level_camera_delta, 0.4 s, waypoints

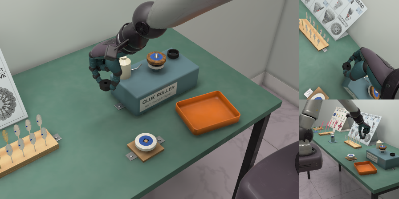R -85 635 776, 0 100 -1, -84 0 54, 16, tips 16 24 124, 15 67 125, 6 45 63, -11 43 56, -22 41 51. Camera 791, 3 66 75, 100 -4 0

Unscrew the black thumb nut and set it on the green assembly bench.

R484554485501527499485t501517496i503483495m500500500r500500500l500500500
